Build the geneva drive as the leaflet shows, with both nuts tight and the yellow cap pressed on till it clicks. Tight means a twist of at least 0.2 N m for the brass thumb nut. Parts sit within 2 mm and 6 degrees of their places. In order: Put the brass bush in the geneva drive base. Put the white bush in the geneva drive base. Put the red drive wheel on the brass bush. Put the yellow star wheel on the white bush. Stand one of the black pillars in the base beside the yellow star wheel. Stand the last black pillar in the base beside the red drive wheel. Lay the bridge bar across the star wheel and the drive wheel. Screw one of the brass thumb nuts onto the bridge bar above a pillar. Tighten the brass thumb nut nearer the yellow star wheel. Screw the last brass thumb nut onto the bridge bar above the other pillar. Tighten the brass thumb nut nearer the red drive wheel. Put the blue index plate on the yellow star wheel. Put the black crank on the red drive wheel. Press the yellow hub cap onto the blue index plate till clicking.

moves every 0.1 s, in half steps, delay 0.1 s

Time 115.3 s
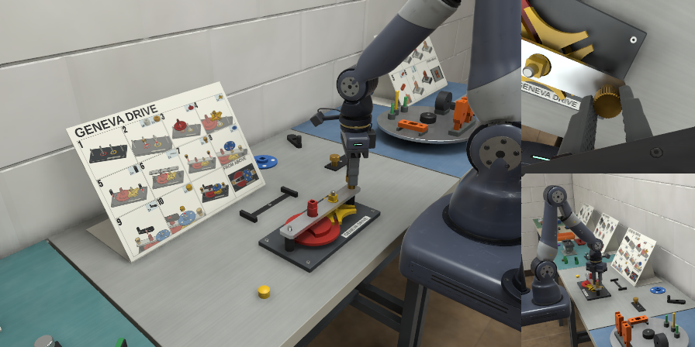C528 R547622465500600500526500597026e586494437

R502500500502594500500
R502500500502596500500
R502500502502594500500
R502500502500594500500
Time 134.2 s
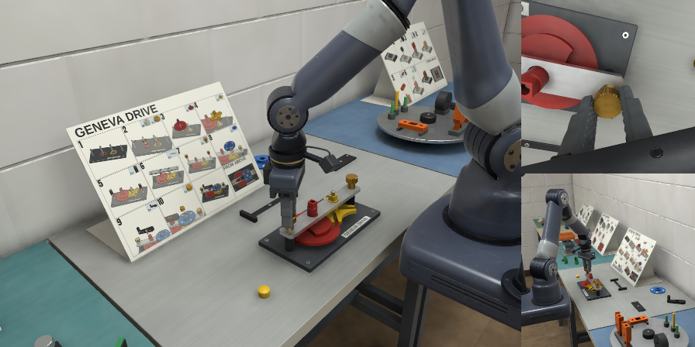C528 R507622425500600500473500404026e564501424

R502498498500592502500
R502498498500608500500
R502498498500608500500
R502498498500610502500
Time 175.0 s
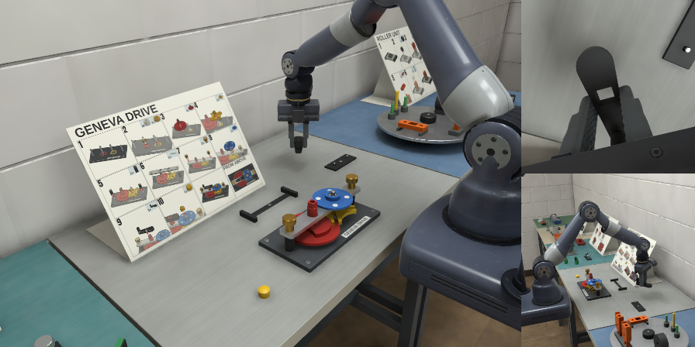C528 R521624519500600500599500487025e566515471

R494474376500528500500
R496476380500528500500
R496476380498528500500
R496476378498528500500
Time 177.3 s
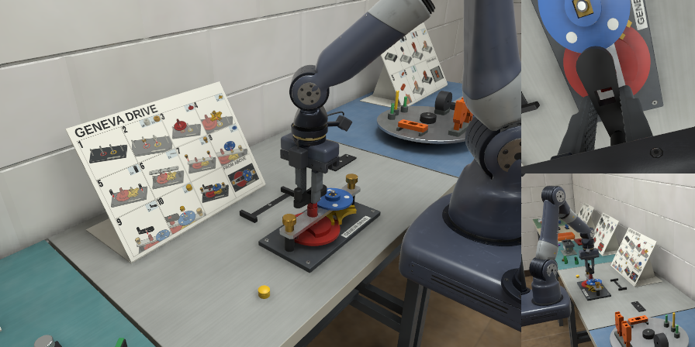C528 R518616436500600500572500430025e576496428

R502502500
R504506500
R504510500
R504510502
R502510502
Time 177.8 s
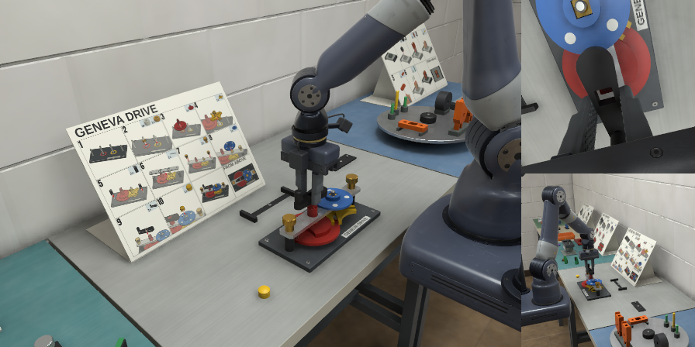C528 R519617436500600500572500430025e575496428

R502510500
R502510500
R502498500
hold
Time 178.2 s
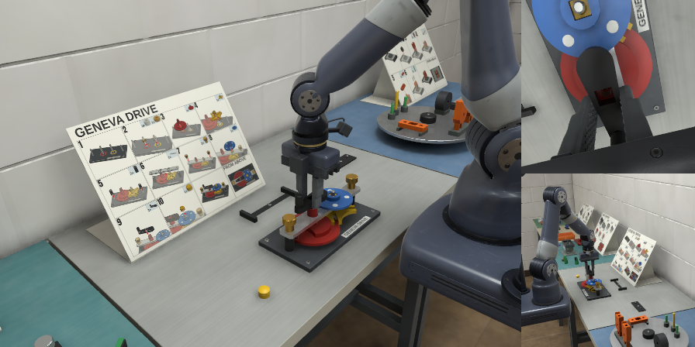C528 R519619436500600500572500430025e573497428

hold
hold
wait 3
R500502500
R500504500
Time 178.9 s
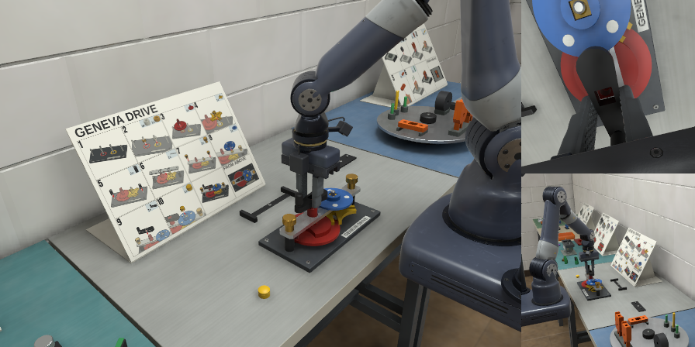C528 R519618436500600500572500430025e574497428

R500506500
hold
R502502500
R502502500
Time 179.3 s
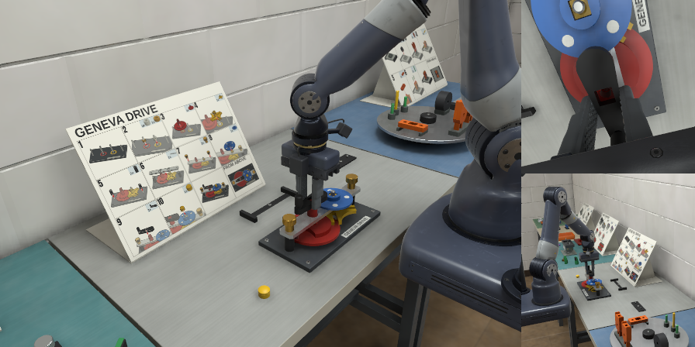C528 R519619436500600500572500430025e573497428

R502504500
R500504500
R500504500
R500504500
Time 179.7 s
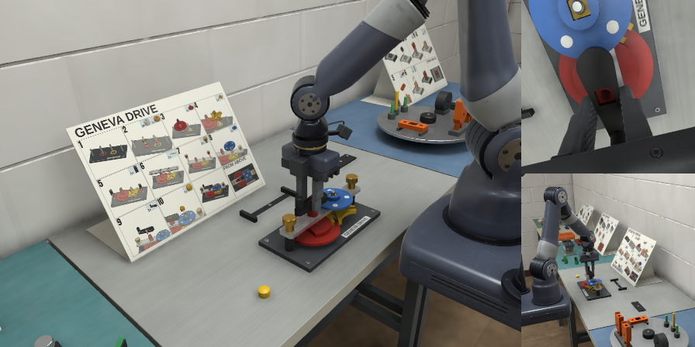C528 R519620436500600500572500430025e573497428

R502506500
R502504500
R500504500
R500506500
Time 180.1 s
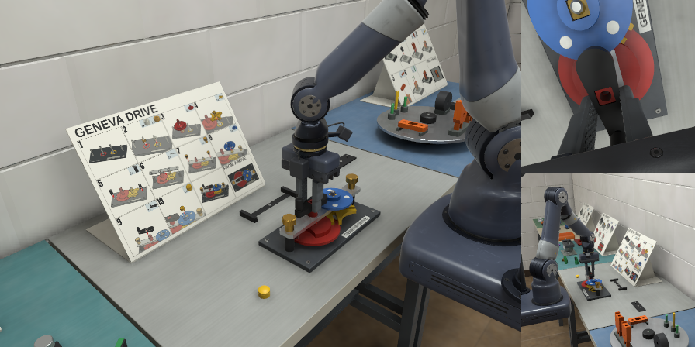C528 R519621436500600500572500430025e572498429

hold
R500504500
hold
R502504502
hold
R502504498
hold
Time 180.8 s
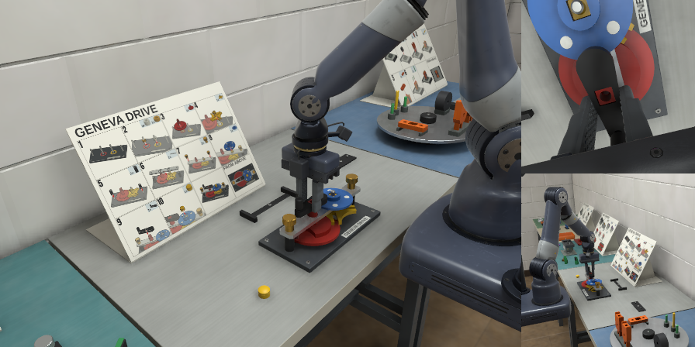C528 R519621436500600500572500430025e572498429

hold
R500504498
R498504498
hold
R498504500
R496504500
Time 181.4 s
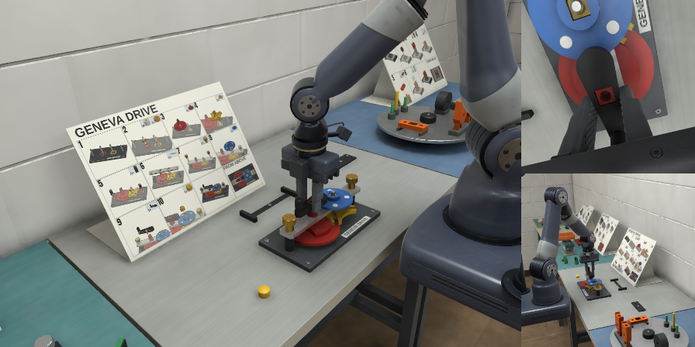C528 R519621436501600500572500430025e572498429

R496504502
R498504502
R498504504
R500504504
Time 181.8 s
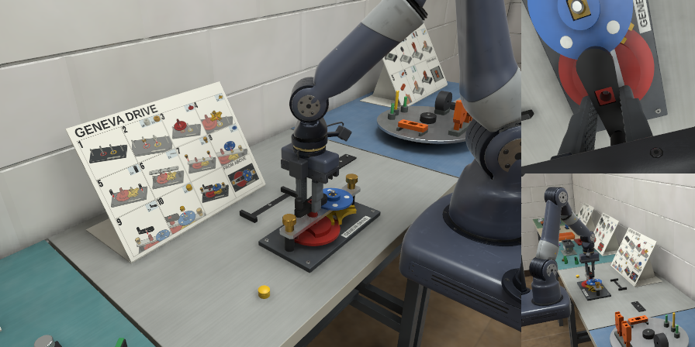C528 R519621437501600500572499430025e572498429

hold
R502504502
R504504502
hold
R506504500
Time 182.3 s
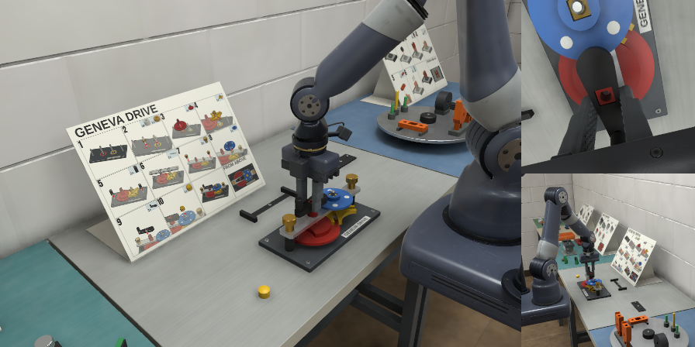C528 R519621437500600500572500430025e572497429

R506504498
R504504498
R502504496
hold
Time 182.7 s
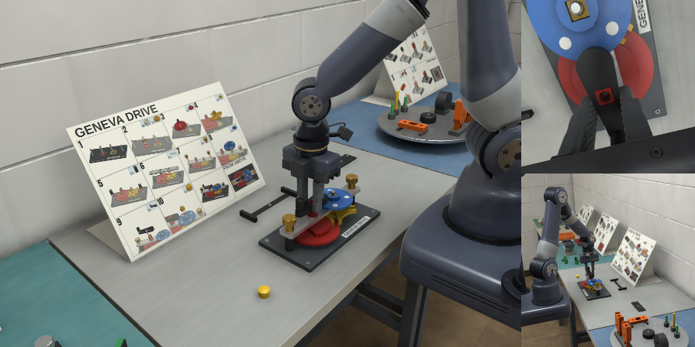C528 R519621436500600500572500430025e572497428

R500504496
hold
R498506496
R496504494
R494504496
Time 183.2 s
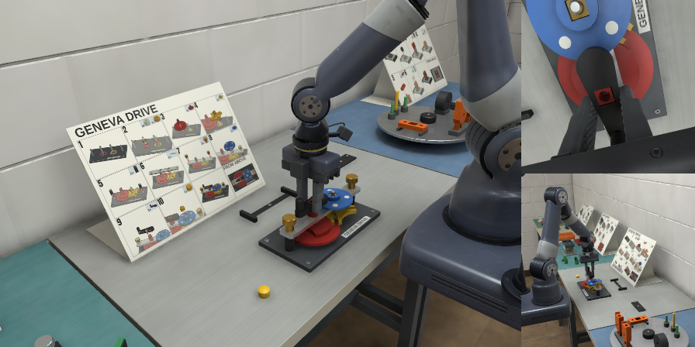C528 R519621436501600501572500430025e572498428

hold
R494504498
R496504500
R500504502
R502504504
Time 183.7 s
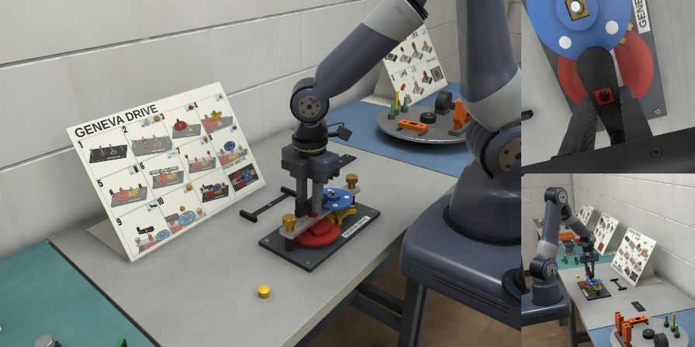C528 R519621436501600500571500430025e572498428

R504504504
R504504504
R504504504
R504504502500502500500
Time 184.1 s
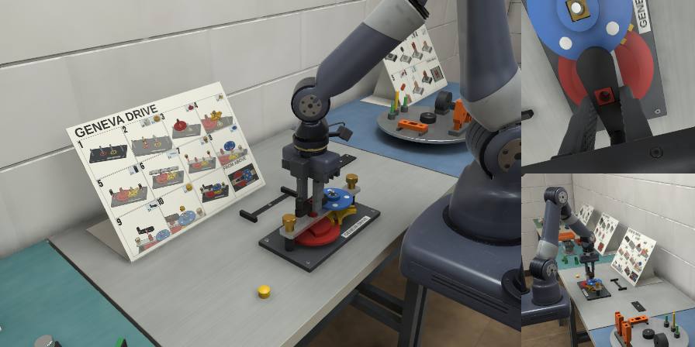C528 R519621437500600500572500430025e572497429

hold
R502504504
hold
R502504506
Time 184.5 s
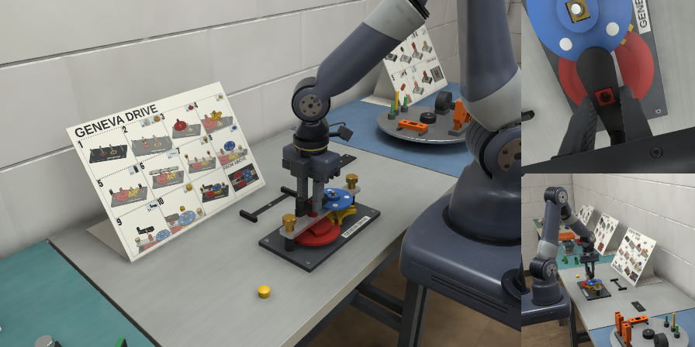C528 R519621437500600500571500430025e572497429

hold
R502506508
R504506510
R506504510
hold
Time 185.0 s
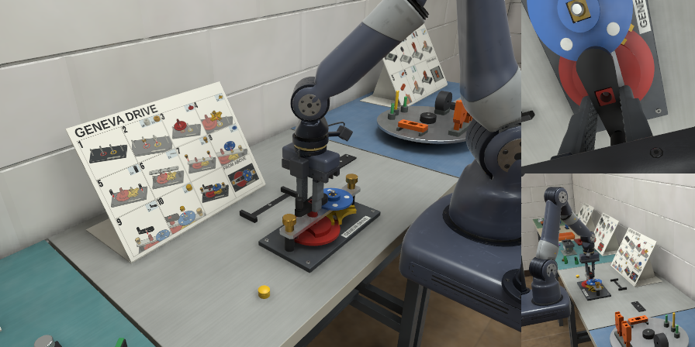C528 R519621437500600499571499429025e572497429

R502500502500500500500
hold
hold
R502500504
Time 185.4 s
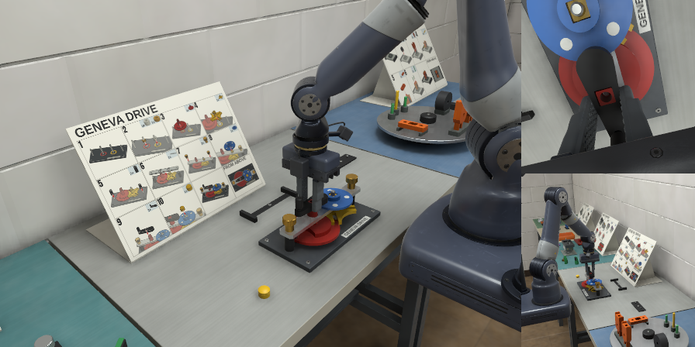C528 R519621437500600499571499429025e572497429

hold
R502500504500500500514
hold
hold
hold
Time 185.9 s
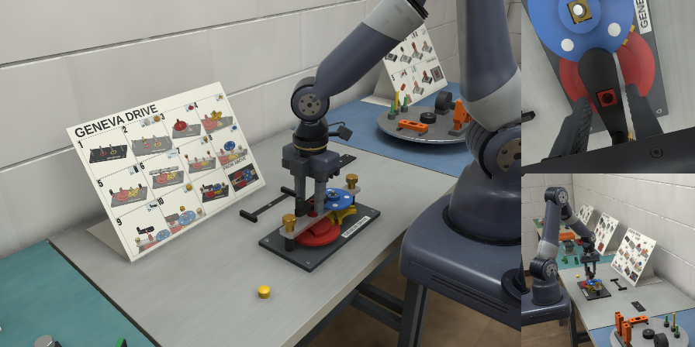C528 R519621437500600499571499429039e572497429

hold
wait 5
R502470500
R498442494500500500503
R483430470
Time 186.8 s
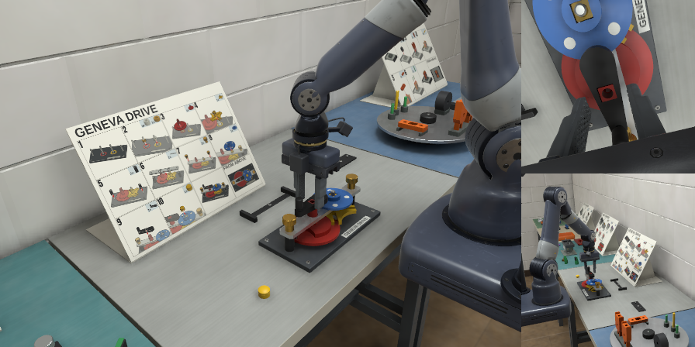C528 R519615437500600499571499429041e577496428

R465434441
R448458413
R436490399500500500500
R430512391
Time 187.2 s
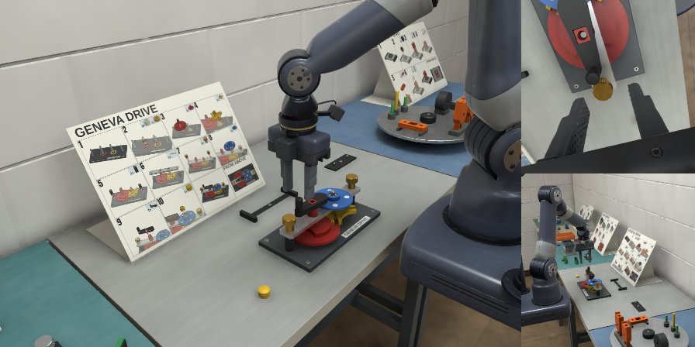C528 R510606422500600499571500430042e578495424

R434528395500500500500
R446556411
R455582427
R471592451
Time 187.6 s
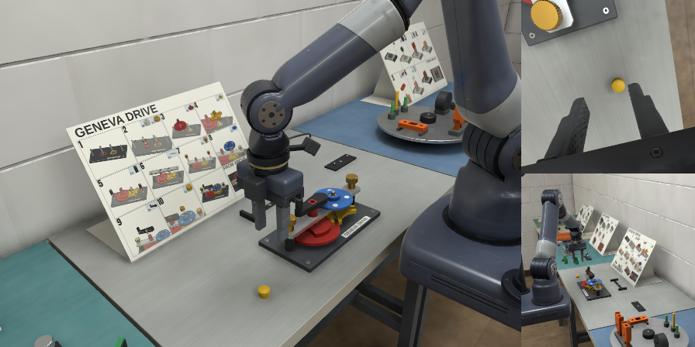C528 R496618399501600500571500430042e558505413

R486586478
R496570492
R500548498
R502524500
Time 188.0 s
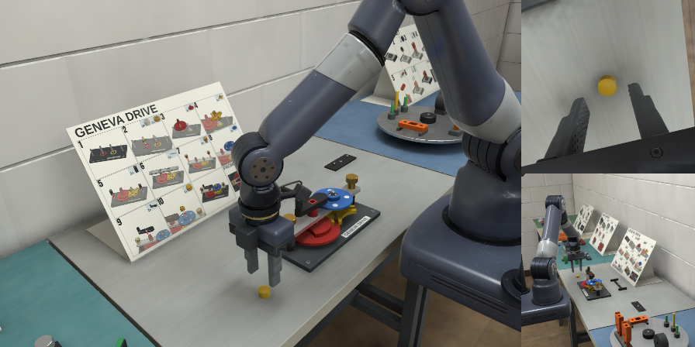C528 R494633395500600500571500430042e549512410

R502508502
hold
hold
R502514502
R502530502
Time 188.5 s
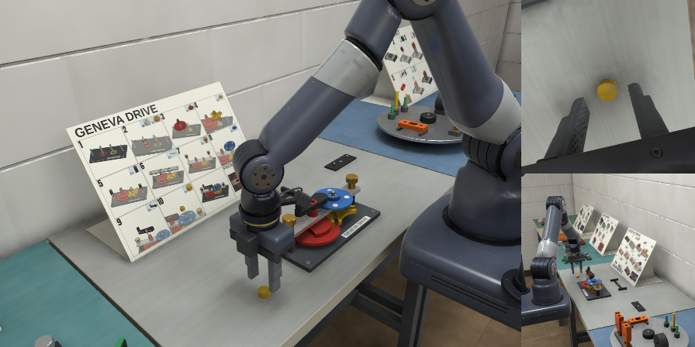C528 R494634395500600500571500429042e548512410

R502532502
R502524500
R502512500
hold
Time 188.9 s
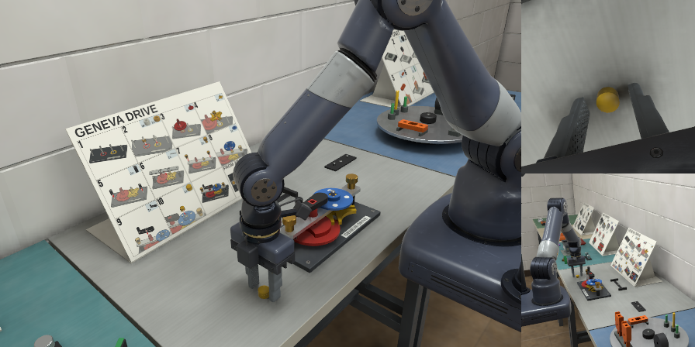C528 R494640395500600500571500429042e545516409

hold
R502498502500500500460
R502498502500500500460
R502498500500500500460
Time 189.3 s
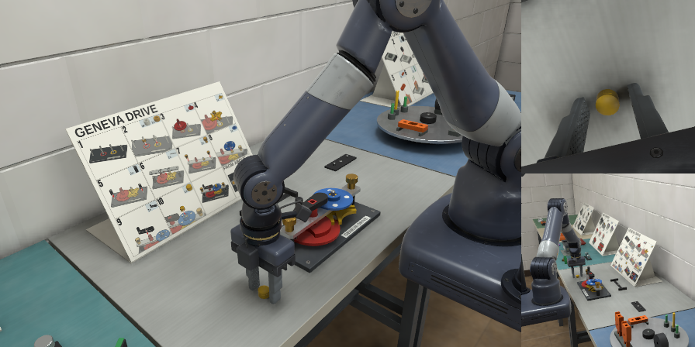C528 R494641395500600500571500429037e544516409

R502498500500500500467
hold
hold
hold
hold
